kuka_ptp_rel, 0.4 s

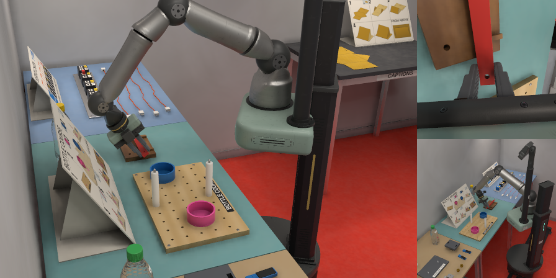R joints -27 56 5 87 -5 70 93, 436 231 763, -47 -29 -83, -72 -42 55, 21. Torso joints 487. Base. Camera -13 1596 1546, 15 -88 -46, -98 -17 1

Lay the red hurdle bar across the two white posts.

PTP_REL {A1 -5.86, A2 -11.79, A3 2.78, A4 11.34, A5 -5.57, A6 -5.77, A7 -4.53}
GRIP(0.0)
